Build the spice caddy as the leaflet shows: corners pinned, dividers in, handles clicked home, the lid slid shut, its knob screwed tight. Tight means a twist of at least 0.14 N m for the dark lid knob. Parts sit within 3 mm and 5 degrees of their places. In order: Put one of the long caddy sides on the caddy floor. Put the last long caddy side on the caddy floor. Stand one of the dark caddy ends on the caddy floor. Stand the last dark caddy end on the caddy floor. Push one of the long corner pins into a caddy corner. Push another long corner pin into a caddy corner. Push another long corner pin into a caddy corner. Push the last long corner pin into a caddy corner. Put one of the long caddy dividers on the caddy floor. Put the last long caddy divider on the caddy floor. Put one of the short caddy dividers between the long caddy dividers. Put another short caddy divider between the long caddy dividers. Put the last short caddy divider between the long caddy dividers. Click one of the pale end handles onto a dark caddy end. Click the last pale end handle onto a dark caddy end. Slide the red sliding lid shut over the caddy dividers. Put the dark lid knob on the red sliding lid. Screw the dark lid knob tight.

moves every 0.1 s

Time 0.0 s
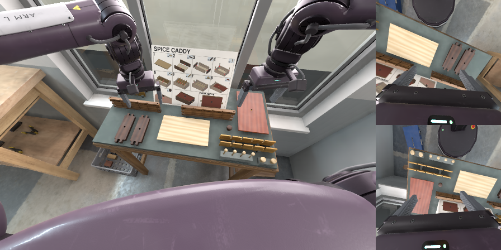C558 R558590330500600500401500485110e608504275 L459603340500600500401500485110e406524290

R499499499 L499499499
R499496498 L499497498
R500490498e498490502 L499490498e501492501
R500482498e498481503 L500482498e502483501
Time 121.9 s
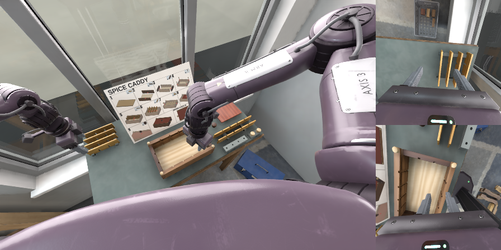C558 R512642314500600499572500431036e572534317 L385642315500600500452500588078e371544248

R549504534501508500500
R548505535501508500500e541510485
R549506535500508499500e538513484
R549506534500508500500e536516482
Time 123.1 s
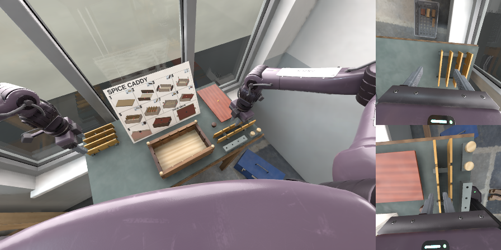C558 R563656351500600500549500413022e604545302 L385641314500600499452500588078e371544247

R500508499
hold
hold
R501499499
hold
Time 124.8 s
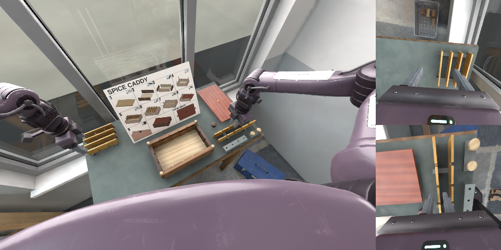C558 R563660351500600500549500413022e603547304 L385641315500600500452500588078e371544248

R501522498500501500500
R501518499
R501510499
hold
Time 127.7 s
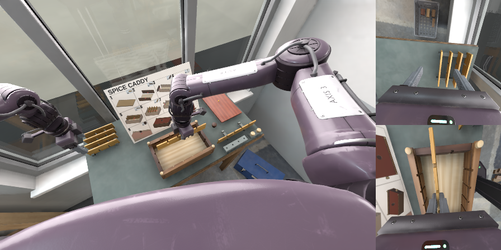C558 R492647325498600498548499412006e564548320 L385642314500600500452500588078e372544248

R481510491
R494512496
R501508499
R502502499500500501500
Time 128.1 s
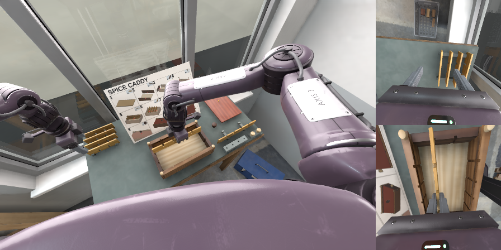C558 R489651323497600498548500412006e558551320 L385642314500600500452500588078e371544248

hold
hold
hold
hold
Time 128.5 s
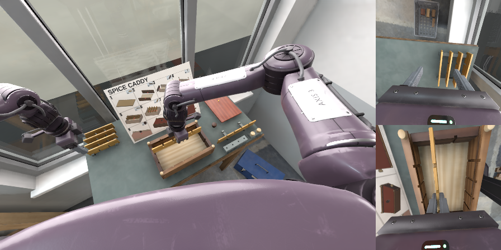C558 R489651323496600498547500412006e558551320 L385642314500600500452500588078e371544248

hold
hold
hold
hold
R502499500
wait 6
R502500498
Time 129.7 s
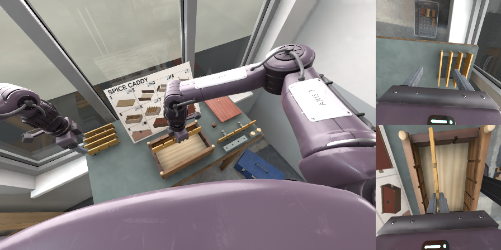C558 R489651324497600498547500412006e559551320 L385642314500600500452500588078e371544248

R502501498
R501502498
R501504499
R501505500501501500500
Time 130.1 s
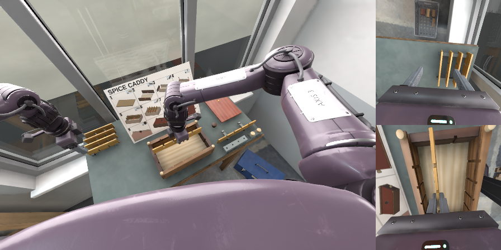C558 R489652323497600498547500412006e559552320 L385642314500600500452500588078e371544248

R501505501
R502504501
R503502500500501500500
R503501500500500499500
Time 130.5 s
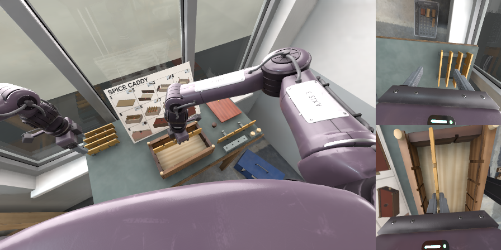C558 R489654324497600499546500411006e558553320 L385642314500600500452500588078e371544248

hold
R502500499
R503500498501499500500
R503500498501498500500
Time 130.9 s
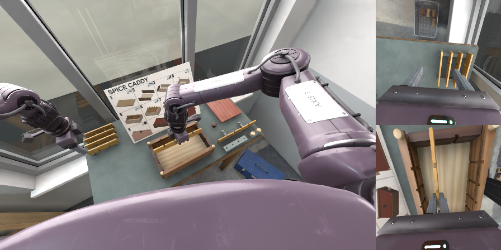C558 R490654324498600499547500412006e558553320 L385642315500600500452500588078e372544248

R502500498
R501502499500500499500
R501504499
R501506499501500498500
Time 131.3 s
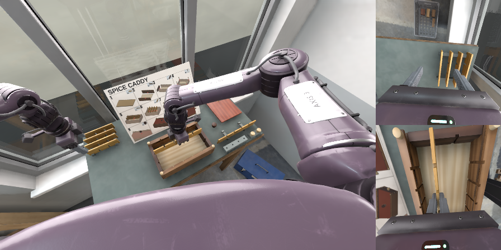C558 R490656323498600499548500412006e557554320 L385642315500600500452500588078e371544248

R500508499
R500511499
R500512499
R501512499500500500500
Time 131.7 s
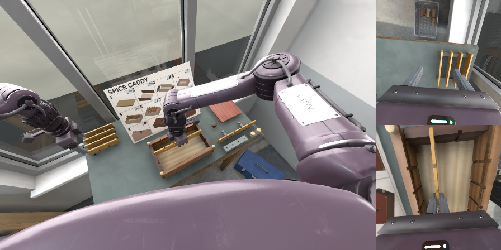C558 R489660323500600500547500412006e555556320 L385642314500600500452500588078e371544248

R501511499
R501509499
R501507499
hold
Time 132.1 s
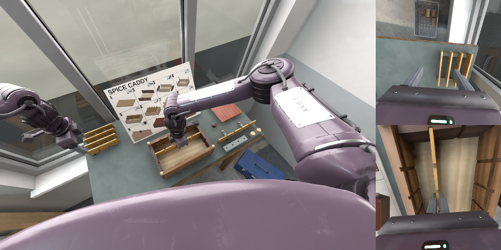C558 R489665323500600500547500412006e554559320 L385642314500600500452500588078e371544248

hold
hold
R501499499500500500514
R501499499500500500512
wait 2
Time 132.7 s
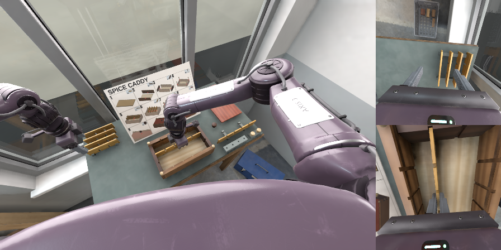C558 R489665323500600500547500412012e554559320 L385642314500600500452500588078e371544248

hold
hold
hold
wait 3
R501490499
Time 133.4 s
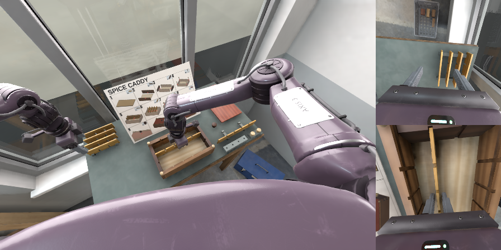C558 R489665323500600500547500412018e554559320 L385642314500600500452500588078e371544248

R501479499e501486502
R502469499
R506464500500500500505
R518471503
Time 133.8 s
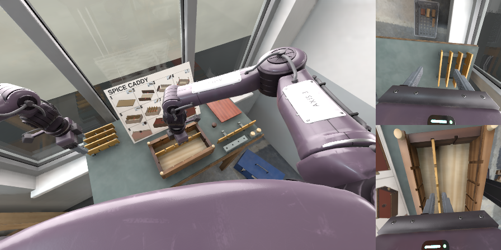C558 R490653324500600500547500412018e557552321 L385642314500600500452500588078e372544248

R530482507
R544492511
R555499513e545492493
R559502513e547492488
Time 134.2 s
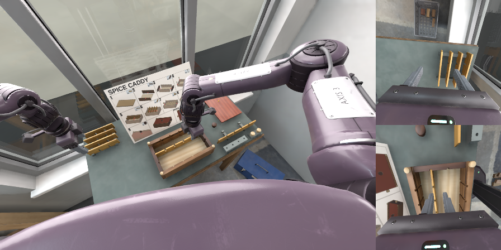C558 R508648328500600500547500412023e574547318 L385642315500600499452500588078e371544248

R559501514500499500500e543493485
R559501514
R559501514
R559502514
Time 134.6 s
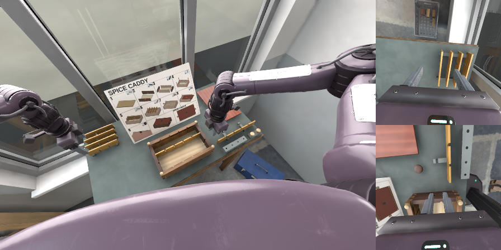C558 R534650335500600500548500412023e594546309 L385643314500600499452500588078e371544248

R559502514
R558502514
R555502513
R543508510501499499500e512499488
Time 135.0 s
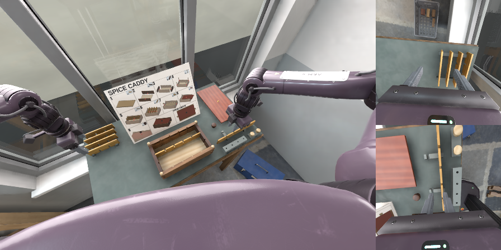C558 R559651341500600500548500412023e608546298 L385643314500600500452500588078e371544248

R529515506e505506495
R515516504e502513499
R505514501
R501508499
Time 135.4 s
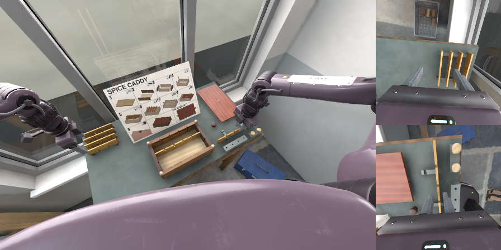C558 R567656343500600500549500413023e610547296 L385641315500600500452500588078e371544248

hold
hold
hold
hold
hold
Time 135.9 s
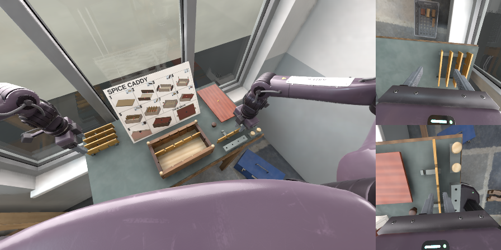C558 R567657343500600500549500413023e610548297 L385641315500600500452500588078e371544248

R499500499
hold
R500499499
hold
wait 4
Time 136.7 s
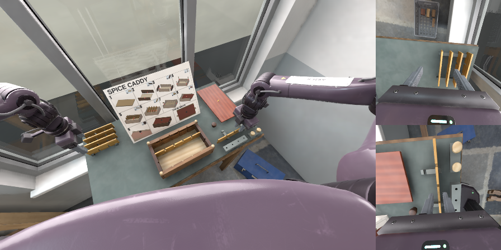C558 R567657343500600500549500413023e610548297 L385641315500600499452500588078e371544248

R500510499
R501520498500501500500
R501522498
R500518499
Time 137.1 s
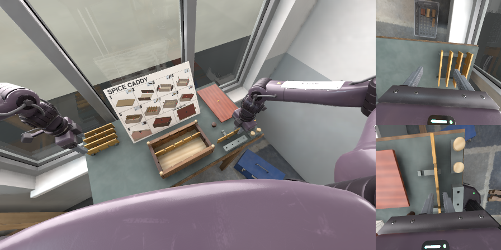C558 R567664343500600500548500412023e608551298 L385641315500600500452500588078e371544248

R501510499
hold
R500499499
R500499499500500501478
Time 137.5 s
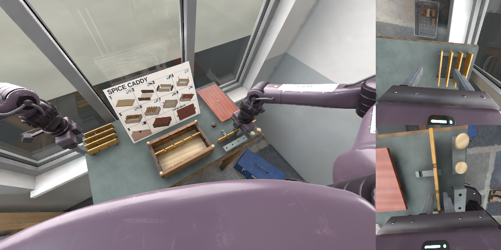C558 R567667343501600500548500412023e607552299 L385641314500600500452500588078e371544248

hold
hold
hold
hold
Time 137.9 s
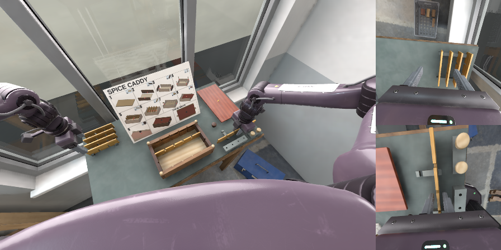C558 R567667343500600500548500412014e608552299 L385641315500600500452500588078e371544248

hold
hold
hold
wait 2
R500489499
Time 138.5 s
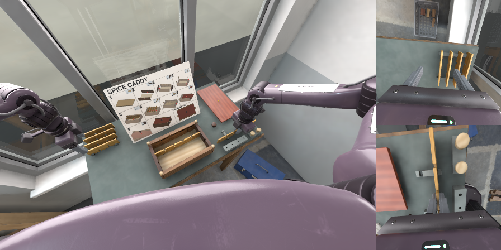C558 R567667343500600500548500412006e608552299 L385641315500600499452500588078e371544248

R499477498
R495466497
R488460494
R474463488e497486503
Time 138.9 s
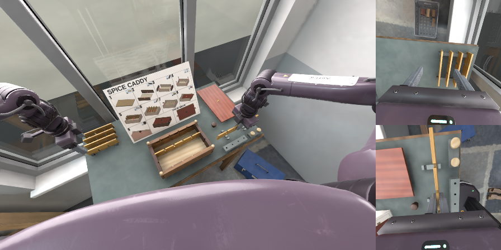C558 R563651341499600501548501412006e611547296 L385641315500600500452500588078e371544248

R460472482499500501500e487490512
R449485478e479495520
R444495476
R442499475499500501500
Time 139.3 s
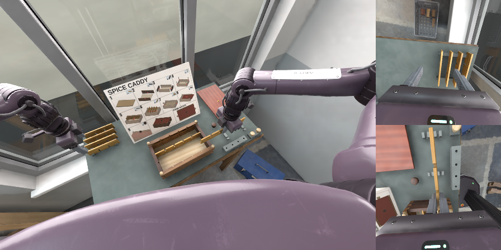C558 R540646332499600500548500412006e603545303 L385642315500600499452500588078e371544248

R442500474
R443499475499501501500e459505526
R443499474e454505524
R443499475500500501500e451507521
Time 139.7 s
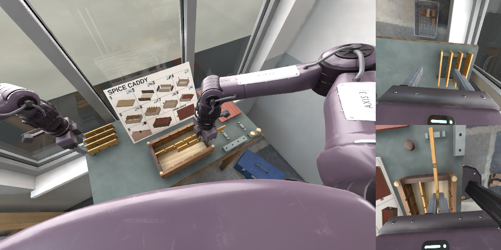C558 R517646322498600498547500412006e585547314 L385642314500600499452500588078e371544248

R446500476500500502500e451508516
R455502480
R466505484
R482510491
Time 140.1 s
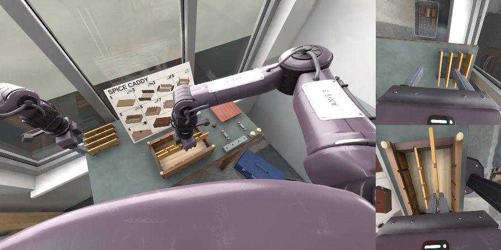C558 R495648313497600498547500412006e567551320 L385642315500600500452500588078e372544248

R494512496
R500508498
hold
hold
hold
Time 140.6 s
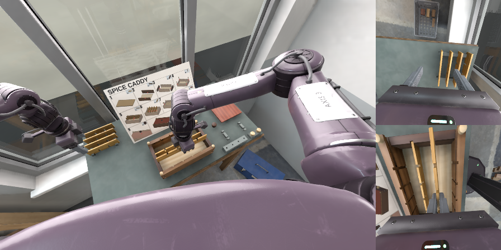C558 R494651313496600498547500412006e565553320 L385641315500600500452500588078e371544248

hold
hold
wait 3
R502500500
hold
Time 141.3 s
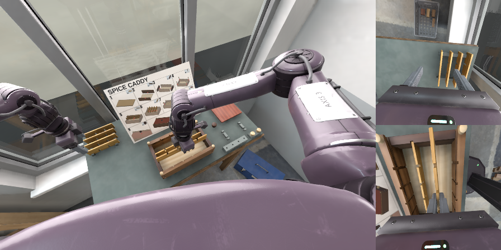C558 R495651313496600498547500412006e565553320 L385641315500600500452500588078e371544248

hold
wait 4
R501500498
R501501498
R501502498
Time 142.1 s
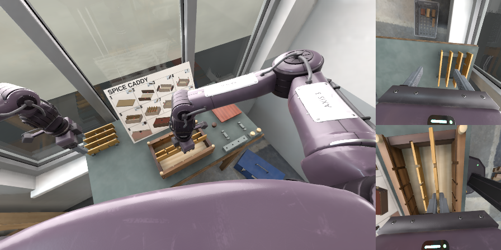C558 R495651313496600498547500412006e565554320 L385641315500600500452500588078e371544248

R501504499
R502505500
R502504501
R502504501500501500500
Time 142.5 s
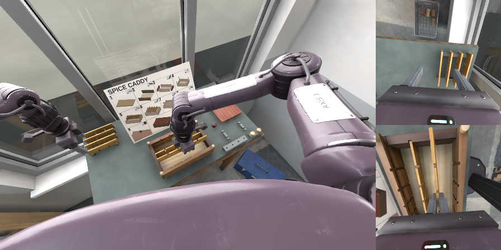C558 R495653313496600498547500412006e565555320 L385641315500600500452500588078e371544248

R502503500
R502501499
R503500499500500499500
R503500498500499499500
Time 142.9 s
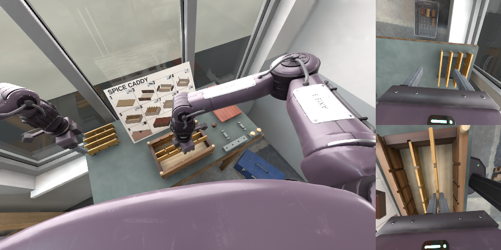C558 R495654313497600498547500412006e565555320 L385642315500600500452500588078e371544248

hold
R502500498501499499500
hold
R502502499
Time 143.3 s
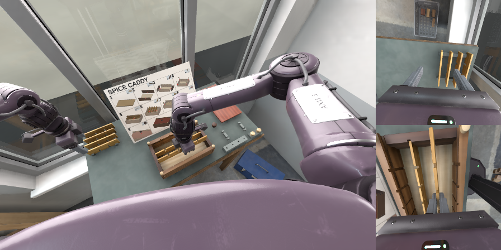C558 R495654313497600499548500412006e564555320 L385642315500600500452500588078e371544248

R501504499
R501506499501500498500
R500508499501501498500
R500511499
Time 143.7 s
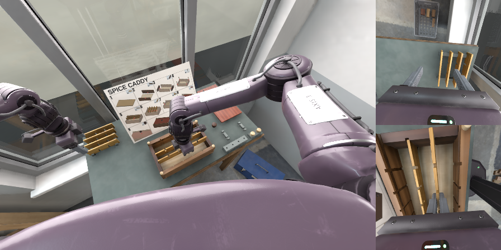C558 R495658313500600500547500412006e562557320 L385642315500600500452500588078e371544248

R500513499
R501513499
R501511499
R501508499e496501500
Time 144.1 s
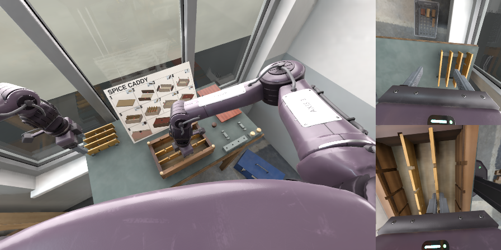C558 R495664313500600500547500412006e561560319 L385641315500600500452500588078e371544248

R501506499
R501503499
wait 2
R501499499500500500514
R501500499500500500512
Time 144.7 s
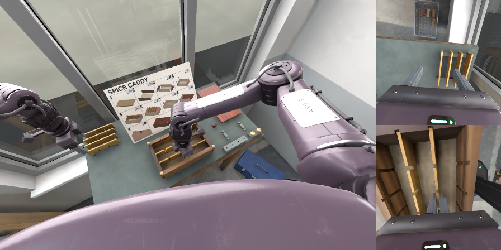C558 R495665313500600500547500412006e560560319 L385642315500600500452500588078e371544248

hold
hold
R501499499
hold
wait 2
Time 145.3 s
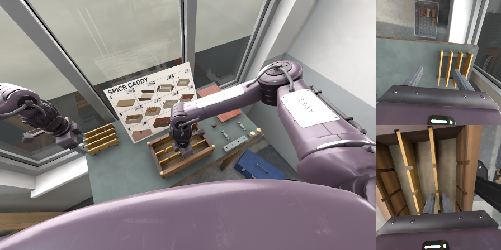C558 R495665313500600500547500412018e560560319 L385642315500600500452500588078e371544248

R501490499 L499501506500500500460
R501478499 L497504516500500500460
R503468500 L495508528500500500460
R507463501 L493510538
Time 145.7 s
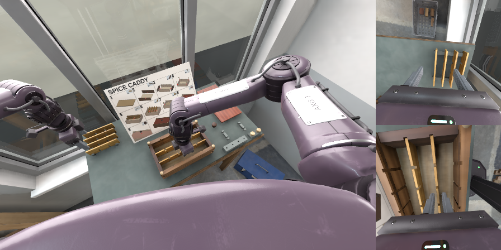C558 R495656313500600500547500412018e562556320 L383644322500600499452501588069e374544256

R518470505500498500500 L492512544501499500460
R532481509500496500500 L492514545501499500468
R546489513500496500500 L494518535
R556494515500495500500e548487487 L497521523
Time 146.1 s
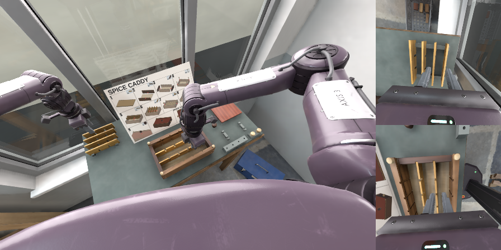C558 R508647317500600500551500414018e577549317 L380651340501600499452501587036e384549273

R559496516500494500500 L498519509
R559496516500494500500 L499513501
R559496516500494499500 L500506498
R559496517500494499500
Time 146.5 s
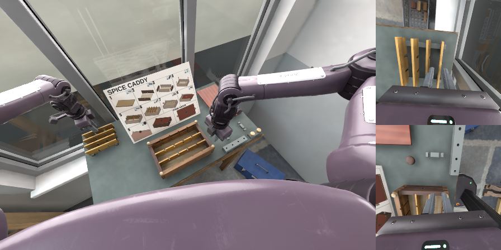C558 R531645323500600500558500418018e599545306 L379658343500600499452501588022e387553277

R559496518500494500500e534493471
R559496517500494500500
R559496517500494500500
R559496517500494499500
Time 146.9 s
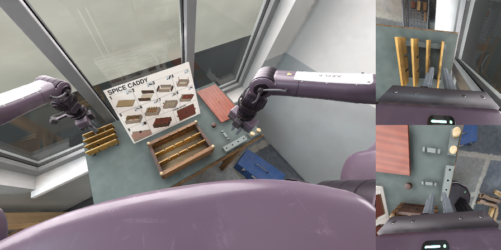C558 R560644332499600500566500425018e614543292 L378658343500600500452500587022e387553278

R558496517500494499500
R557496517501494500500
R553496515501495500500
R546496513500495499500
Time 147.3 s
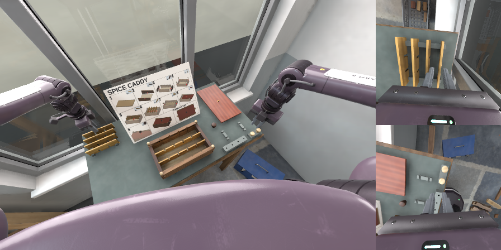C558 R585642340499600500572500431018e621544281 L378658343500600500451500587022e386553278

R532497510
R519498506500498500500e499495501
R508498501e499496502 Le503500505
R502498500
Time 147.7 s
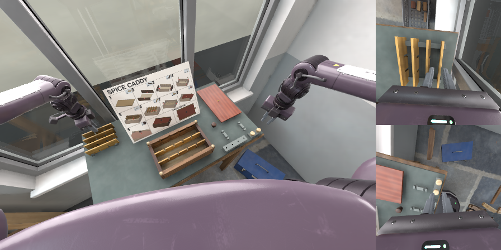C558 R595641343499600499575500434018e621543280 L378657343500600500451500587022e386552278

hold
L500500498
hold
R499499499
R498499499
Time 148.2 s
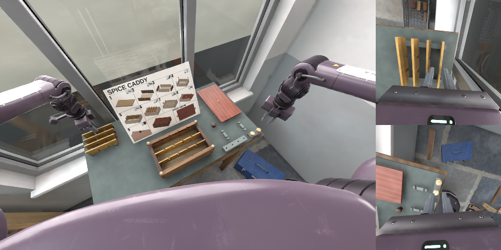C558 R595641343500600499575500434018e621543280 L378658343500600500451500587022e386552278

R497499498 L499499499
hold
hold
hold
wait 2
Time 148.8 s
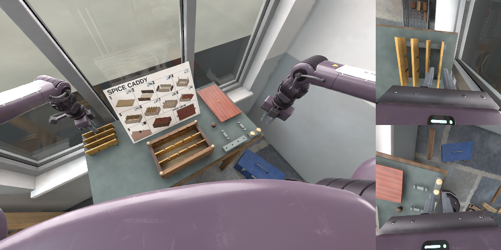C558 R595641343500600500575500434018e621543280 L378658343500600500451500587022e386552278

L500510501
L501519503
L501521501
L500517499
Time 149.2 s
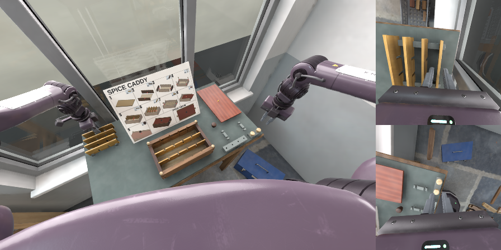C558 R595641343500600499575500434018e621543280 L378665345500600500452501587022e390556280

L500509498
hold
hold
L500499499501501500478
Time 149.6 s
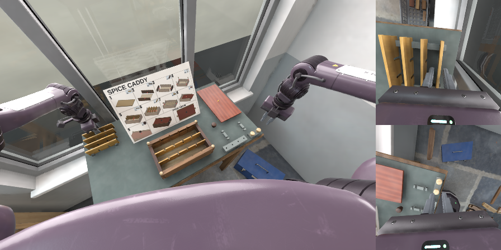C558 R595641343500600500575500434018e621543280 L378667345500600500452500588022e390558281

hold
L500499498500500500500
L500499498
hold
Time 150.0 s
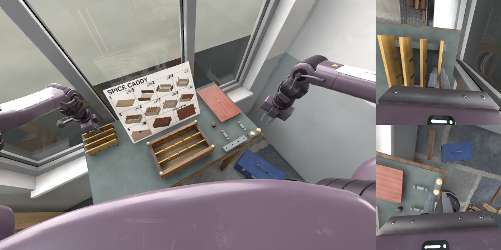C558 R595641343500600500575500434018e621543280 L378667345500600500452500588005e390558281

hold
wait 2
L500489499
L500477498
L502465497500501500500
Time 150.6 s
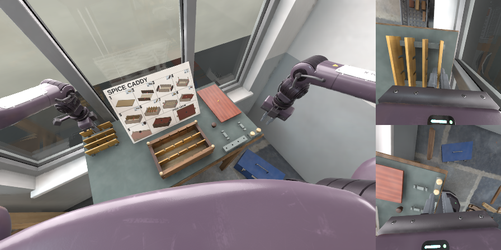C558 R595641343500600499575500434018e621543280 L378660344500600500452500588005e388555279

L505458496500503500500
L512455493500509500500e490472491
L521457488499515500500
L533466482499524500500
